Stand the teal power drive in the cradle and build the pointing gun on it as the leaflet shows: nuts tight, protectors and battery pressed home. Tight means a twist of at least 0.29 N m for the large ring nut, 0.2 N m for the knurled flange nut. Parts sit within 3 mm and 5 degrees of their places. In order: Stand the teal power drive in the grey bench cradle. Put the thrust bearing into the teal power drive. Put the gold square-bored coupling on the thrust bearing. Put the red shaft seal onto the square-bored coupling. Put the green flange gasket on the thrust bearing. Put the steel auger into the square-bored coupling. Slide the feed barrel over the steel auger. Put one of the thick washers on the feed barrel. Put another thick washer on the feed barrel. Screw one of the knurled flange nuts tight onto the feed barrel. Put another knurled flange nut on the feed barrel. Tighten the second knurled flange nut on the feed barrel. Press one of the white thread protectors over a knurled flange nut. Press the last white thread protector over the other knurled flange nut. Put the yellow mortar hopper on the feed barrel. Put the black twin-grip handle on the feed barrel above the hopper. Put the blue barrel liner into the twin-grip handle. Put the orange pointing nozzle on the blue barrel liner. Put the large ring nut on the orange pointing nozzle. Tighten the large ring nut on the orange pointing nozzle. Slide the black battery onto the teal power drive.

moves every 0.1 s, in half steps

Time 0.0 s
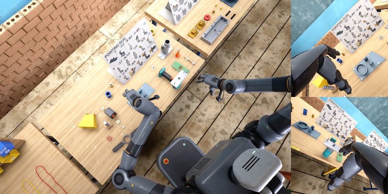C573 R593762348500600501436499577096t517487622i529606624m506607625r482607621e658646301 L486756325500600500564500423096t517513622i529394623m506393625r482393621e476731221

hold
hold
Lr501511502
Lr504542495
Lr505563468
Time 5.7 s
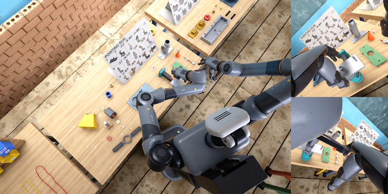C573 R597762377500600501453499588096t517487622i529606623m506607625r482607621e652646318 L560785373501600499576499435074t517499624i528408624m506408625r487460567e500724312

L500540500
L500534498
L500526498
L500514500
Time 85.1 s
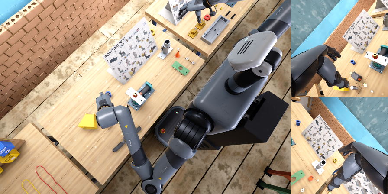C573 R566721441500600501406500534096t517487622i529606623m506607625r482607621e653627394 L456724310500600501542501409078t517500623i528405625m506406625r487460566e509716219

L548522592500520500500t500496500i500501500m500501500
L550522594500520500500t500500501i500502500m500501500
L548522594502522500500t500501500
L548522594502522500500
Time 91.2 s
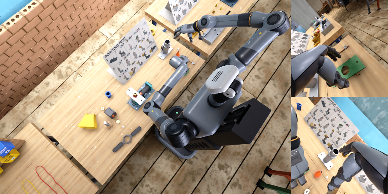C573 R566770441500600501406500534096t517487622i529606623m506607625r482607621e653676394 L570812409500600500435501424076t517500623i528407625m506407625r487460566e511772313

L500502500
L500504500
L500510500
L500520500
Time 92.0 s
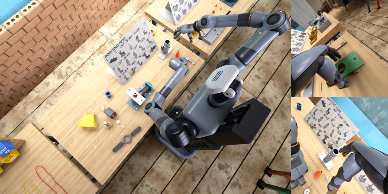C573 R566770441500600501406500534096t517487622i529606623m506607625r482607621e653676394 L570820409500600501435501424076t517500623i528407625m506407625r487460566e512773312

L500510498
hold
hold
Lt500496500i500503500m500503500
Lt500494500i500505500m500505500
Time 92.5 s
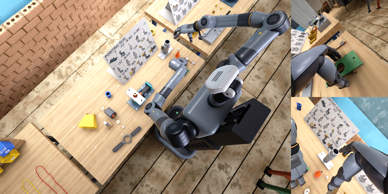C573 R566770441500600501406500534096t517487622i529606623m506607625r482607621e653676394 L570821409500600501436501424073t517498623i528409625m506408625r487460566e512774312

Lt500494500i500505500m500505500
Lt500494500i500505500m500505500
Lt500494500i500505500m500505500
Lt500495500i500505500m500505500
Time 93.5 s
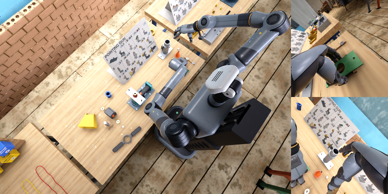C573 R566770441500600501406500534096t517487622i529606623m506607625r482607621e653676394 L570821409500600501436501424054t517489623i527417625m506417625r487460565e512774312

Lm500505499r500500497
Lt501489499i500506500m500506499r500500497
hold
Lr500500497
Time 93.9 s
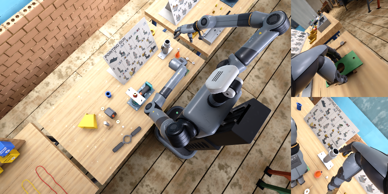C573 R566770441500600501406500534096t517487622i529606623m506607625r482607621e653676394 L570821409500600501436501424053t517487624i527417625m506417625r487460561e512773312

hold
Lr500499497
L500490500
L500480500500500498500
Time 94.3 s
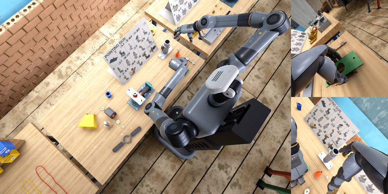C573 R566770441500600501406500534096t517487622i529606623m506607625r482607621e653676394 L570819409501600501436501424053t517488624i527417625m506417625r487459558e512773312

L500476500r500499499
L500480500500500498500
L500488500
hold
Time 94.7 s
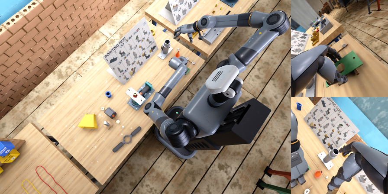C573 R566770441500600501406500534096t517487622i529606623m506607625r482607621e653676394 L570816409502600501436502424053t517488624i527417625m506417625r487458557e511773312

hold
hold
R500498498 L500496500
R500490498e500490500 L500488500e498488502
R500478500e500480502 L500478500e498476500
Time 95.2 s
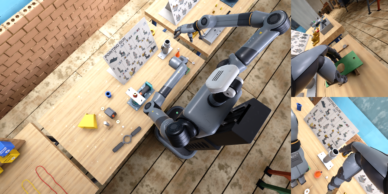C573 R566768441500600501406500534096t517487622i529606623m506607625r482607621e653675394 L570814409502600501436502424053t517488624i527417625m506417625r487458557e511772312

R500468500e500468502 L500468498e500466500
R500458498e500460500 L500460498e500460500
R500450500e500454496 L500450500e500456502
R500448500e500454494 L498448500e498456502
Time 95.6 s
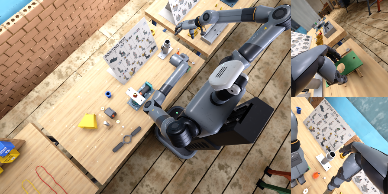C573 R566759441500600501406500534096t517487622i529606623m506607625r482607621e653666393 L570804409502600501435502424053t517488624i527417625m506417625r487458557e511763312

R500454500e500458498 L500452500e500458502
R498458498e500460500 L500458500e500458500
R500460500e500460500 L500460500e500460500
R500462500e500460500 L500462500e500460500
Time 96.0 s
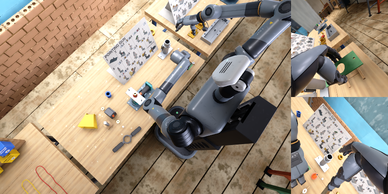C573 R566749441500600501406500534096t517487622i529606623m506607625r482607621e653657393 L570795409502600501436502424053t517488624i527417625m506417625r487458557e511754312

R500460500e500460500 L500460500e500460500
R500458498e500460500 L500458500e500460500
R500460500e500460500 L500460498e500460500
R500462500e500460502 L500460498e500460500
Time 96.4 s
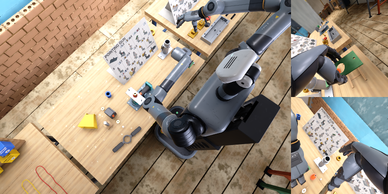C573 R566740441500600501406500534096t517487622i529606623m506607625r482607621e653648393 L570786409502600501435502424053t517488624i527417625m506417625r487458557e511745312

R500460500e500460500 L500460500e500460500
R500460500e500460500 L500460500e500460500
R500458498e500460500 L500458500e500460500
R500458498e500460500 L500458500e500460500
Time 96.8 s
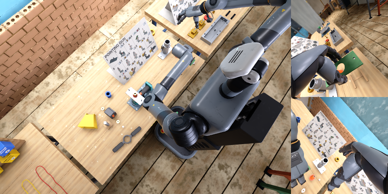C573 R566731441500600501406500534096t517487622i529606623m506607625r482607621e653639393 L570777409502600501436502424053t517488624i527417625m506417625r487458557e511736312

R500462500e500460502 L500462500e500460500
R500460500e500460502 L500460500e500460500
R500462500e500460502 L500462500e500460500
R500470500e500464506 L500470498e502462498
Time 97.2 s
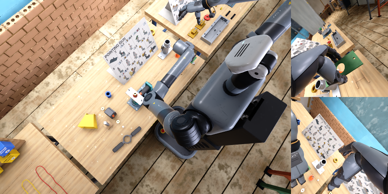C573 R566723441500600501406500534096t517487622i529606623m506607625r482607621e653631393 L570769409502600501436502424053t517488624i527417625m506417625r487458557e511727312

R500480498e500474508 L500480498e502472498
hold
L500498500
hold
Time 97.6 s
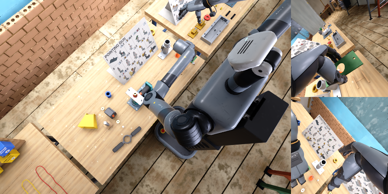C573 R566722441500600501406500534096t517487622i529606623m506607625r482607621e653627394 L570767409502600501436502424053t517488624i527417625m506417625r487458557e511724312

hold
hold
L486498490
L470498478
L450498462
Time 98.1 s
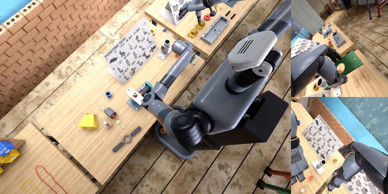C573 R566722441500600501406500534096t517487622i529606623m506607625r482607621e653627394 L567767407502600501436502424053t517488624i527417625m506417625r487458557e509724309

L432498448
L420498438
L416498432
L414498432
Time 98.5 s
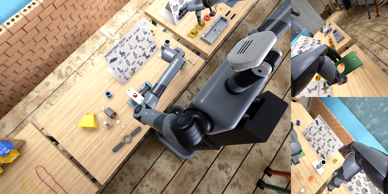C573 R566721441500600501406500534096t517487622i529606623m506607625r482607621e653627394 L551767394502600502436502423053t517488624i527417625m506417625r487458557e497726294

L416498434498502500500
L416498434
L414498434
L414498434t500490499r500499499
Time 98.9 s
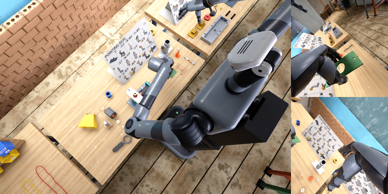C573 R566722441500600501406500534096t517487622i529606623m506607625r482607621e653627394 L533766379502600502435502424053t517488624i527417625m506417625r487458557e488722276

L414498434
L414498434
L416498434
L416498434
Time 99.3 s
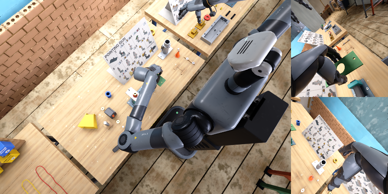C573 R566721441500600501406500534096t517487622i529606623m506607625r482607621e653627394 L514766365502600502435502424053t516488624i527418625m506418624r486457556e482715259

L414498436498502500500
L414498434
L416498436
L422498440
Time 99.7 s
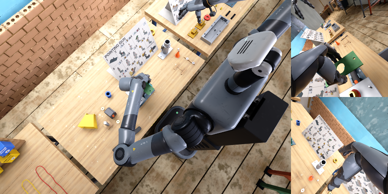C573 R566721441500600501406500534096t517487622i529606623m506607625r482607621e653627394 L496766350502600501434502425053t516488624i527418625m506418624r486457556e480705245

L432502448
R500500500 L450520460
L470534476
L486536490
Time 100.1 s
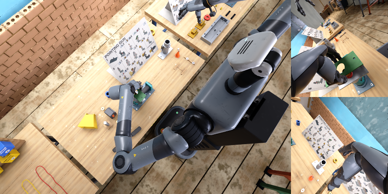C573 R566721440500600501406500534096t517487622i529606623m506607625r482607621e653627394 L484770341502600501434502425053t516488624i527418625m506418624r486457556e481702239

L496530498
L500516500
hold
hold
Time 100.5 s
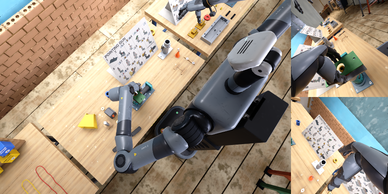C573 R566721441500600501406500534096t517487622i529606623m506607625r482607621e653627394 L484774341502600501434502425053t516488624i527418625m506418624r486457556e481703240

hold
L500500500
L500502500
L500506502498500498500
L500508502
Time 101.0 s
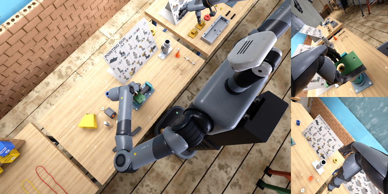C573 R566721441500600501406500534096t517487622i529606623m506607625r482607621e653627394 L484775341502600500434502425053t516488624i527418625m506418624r486457556e481704240

L500510500
L500510500500498500500
L500510500t502489499m500505500
L500510498
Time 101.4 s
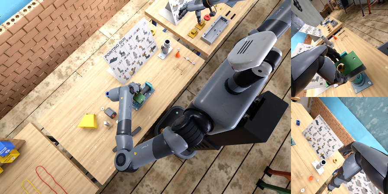C573 R566721441500600501406500534096t517487622i529606623m506607625r482607621e653627394 L484777341503600500435502424053t517488624i527418625m506417625r486457556e482705241

L500510498
L502510500
L502512500
L500512500
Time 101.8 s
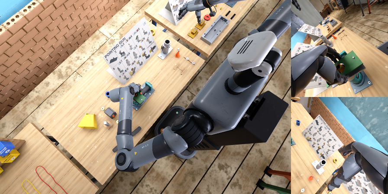C573 R566721441500600501406500534096t517487622i529606623m506607625r482607621e653627394 L484779341503600500435502424053t517488624i527418625m506418625r486457556e482706241

L500510500
L500510500
L500510500
L500510500
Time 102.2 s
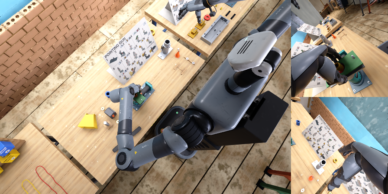C573 R566721441500600501406500534096t517487622i529606623m506607625r482607621e653627394 L484782341503600500435502424053t517488624i527418625m506418625r486457556e483707242

L500510500
L500510500
L500510498
L500510498
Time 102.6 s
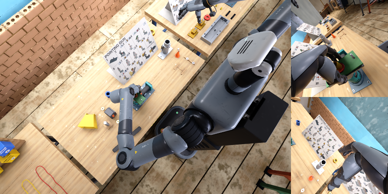C573 R566721441500600501406500534096t517487622i529606623m506607625r482607621e653627394 L484784341503600500435502424053t517488624i527418625m506417625r486457556e483708242

L500510500
L500510500
L500510500
L500508500
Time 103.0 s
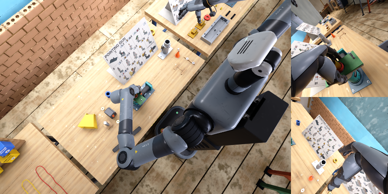C573 R566721441500600501406500534096t517487622i529606623m506607625r482607621e653627394 L484786341502600500435502424053t517488624i527418625m506418625r486457556e483709243

L500500500
hold
hold
L500500500
hold
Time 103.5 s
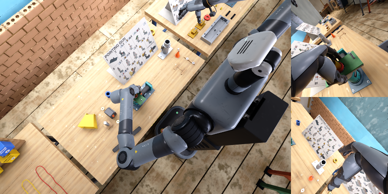C573 R566721441500600501406500534096t517487622i529606623m506607625r482607621e653627394 L484786341502600500435502424053t517488624i527418625m506418625r486457556e483709243

hold
Lt500491499
Lt500496500i500502500m500502500
Lt500501500i500499500m500499500
hold
Lt500501500i500498500m500498500
Lt500502500i500498500m500498500
Lt500504500i500496500m500496500
Lt500508500i501493500m500493500r500502504
Li500495500r500503506
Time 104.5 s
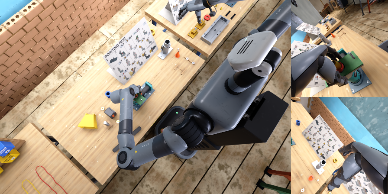C573 R566721441500600501406500534096t517487622i529606623m506607625r482607621e653627394 L484786341503600500435502424065t517493624i527412625m506412625r486458557e483709243

Lt500504500r500502507
Lr500500506
L500490500r500500504
L500474500t500499500m500501500r500500503
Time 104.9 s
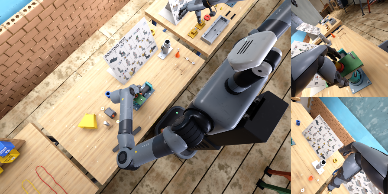C573 R566721441500600501406500534096t517487622i529606623m506607625r482607621e653627394 L484785341503600500435502424072t517497624i528409625m506409625r487459565e483709243

L500450500t500493500i500505500m500506500
L500430500500498500500t500488500i499510500m500512500
L496424496500494500500t500488500i499510500m500512500
L490432488500492500500t500489500i499510500m500512500
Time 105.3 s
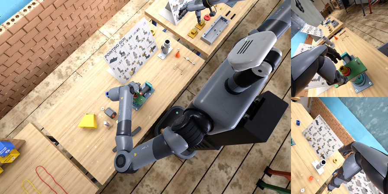C573 R566721441500600501406500534096t517487622i529606623m506607625r482607621e653627394 L484771341502600500437501423052t517487624i527418625m506419625r487460567e481703239

L474454476500492498500t500492500i500505500m500506500
L456480462500490498500t500498500i499506500m500505500
L438502448500488500500t500498500
L428516438500488500500i500503499m500503499
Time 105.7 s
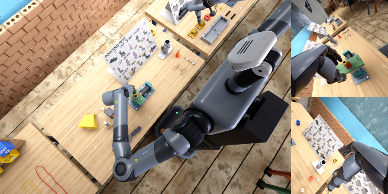C573 R566722441500600501406500534096t517487622i529606623m506607625r482607621e653627394 L475766333502600500443502418038t517481624i526426625m506427625r487460567e482696232

L424520434500488500500m500500499
L424520434500486502500
L424522434498486502500m500499500
L426522434498486500500e504486488
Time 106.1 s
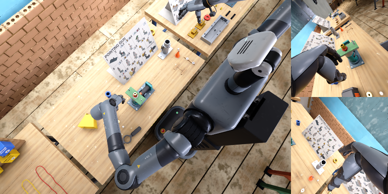C573 R566721441500600501406500534096t517487622i529606623m506607625r482607621e653627394 L458770318501600501451501413036t517480624i526427624m506427624r487460567e485692227

L426520436500486500500
L424520436500486502500
L428520438500488502500
L434520440500488502500
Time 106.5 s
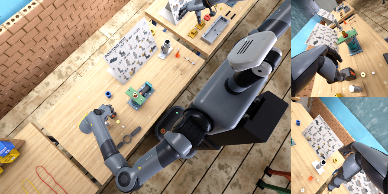C573 R566721441500600501406500534096t517487622i529606623m506607625r482607621e653627394 L442775304501600501461502408036t517480624i526427624m506427624r487460567e486692225

L450530456498492502500
L468542474498494500500
L484540488
L496532496
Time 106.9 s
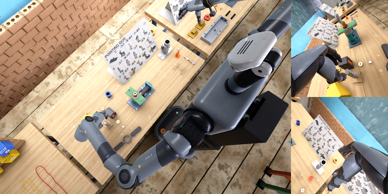C573 R566721441500600501406500534096t517487622i529606623m506607625r482607621e653627394 L434783297501600501465501406036t517480624i526427624m506427624r487460567e486697228

L500518498
L500506500
hold
hold
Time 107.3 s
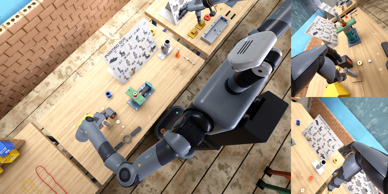C573 R566721441500600501406500534096t517487622i529606623m506607625r482607621e653627394 L434785297501600501465501406036t517480624i526427624m506427624r487460567e486699229

L500512500500500502500
L500528498
L500536498
L500538500
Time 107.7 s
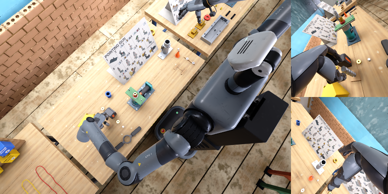C573 R566721441500600501406500534096t517487622i529606623m506607625r482607621e653627394 L434790297500600501465501406036t517480624i526427624m506427624r487460567e486701230

L502534500
L502526502
L500514500e498502506
L500504500
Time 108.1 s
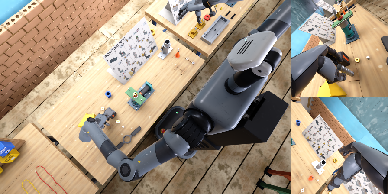C573 R566721441500600501406500534096t517487622i529606623m506607625r482607621e653627394 L434796297500600501465501406036t517480624i526427624m506427624r487460567e486705233

hold
Lt500497500i500501500m500502500
Lt500495500i500503500m500505500
Lt500495500
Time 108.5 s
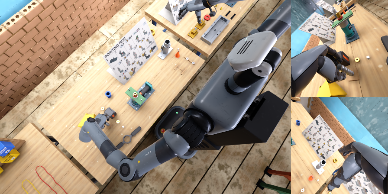C573 R566721441500600501406500534096t517487622i529606623m506607625r482607621e653627394 L434796297500600501465501406031t517477624i526429624m506430624r487460567e486704233

Lt500495500i500503500m500505500
Lt500495500i500503500m500505500
Lt500496500i500503500m500505500
Lt500496500i500503500m500505500
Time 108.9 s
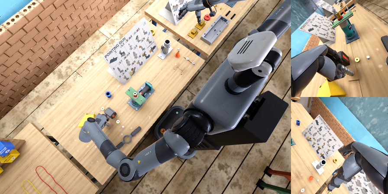C573 R566721441500600501406500534096t517487622i529606623m506607625r482607621e653627394 L434796297500600501465501406020t517471624i525432624m506436624r487460567e486704233

Lt500496500i500503500m500505500
Lt500500499i500503501m500505500
Lt500501500i500503501m500499500
Li500504500
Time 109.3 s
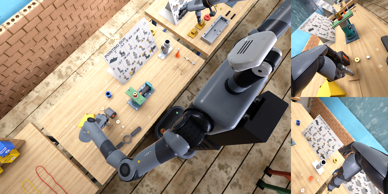C573 R566721441500600501406500534096t517487622i529606623m506607625r482607621e653627394 L434796297500600501465501406018t517471624i525435625m506438625r487460567e486704233

Li499506500m500498500
Li499507500
Lt500493499i500503499m500503499r500500499
Lt501488497i500503498m500505498r500500497
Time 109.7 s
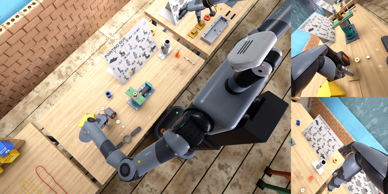C573 R566721441500600501406500534096t517487622i529606623m506607625r482607621e653627394 L434796297500600501465501406016t516471624i525438625m506438624r487460566e486704233

hold
Lt502489497i499506498m500506498r500500497
Lt501489497i499508498r500500497
Lr500500497
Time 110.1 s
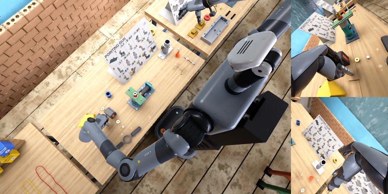C573 R566721441500600501406500534096t517487622i529606623m506607625r482607621e653627394 L434796297500600501465501406014t517469624i525438625m506439624r487460562e486704233

Lr500500497
Lr500500497
L500496500
L500484500r500499498
